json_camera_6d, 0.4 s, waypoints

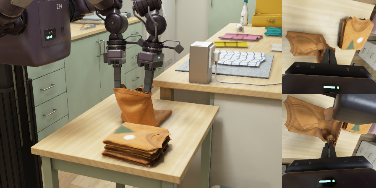R -81 -30 1215, 1 99 13, -8 13 -99, 3. L 21 -18 1172, -13 98 18, -37 12 -92, 2. Base. Camera 494, -1 -95 -31
{"right": {"position": [-0.081, -0.030, 1.215], "rotation": [0.997, -0.001, -0.083, -0.082, 0.132, -0.988], "gripper": 0.003}, "left": {"position": [0.021, -0.018, 1.172], "rotation": [0.920, 0.183, -0.346, -0.371, 0.121, -0.921], "gripper": 0.002}, "base": [0.000, 0.000, 0.000]}

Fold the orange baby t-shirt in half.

{"right": {"position": [-0.073, -0.035, 1.231], "rotation": [0.997, -0.007, -0.076, -0.074, 0.141, -0.987], "gripper": 0.000}, "left": {"position": [0.029, -0.023, 1.189], "rotation": [0.920, 0.180, -0.349, -0.370, 0.099, -0.924], "gripper": 0.000}, "base": [0.000, 0.000, 0.000]}
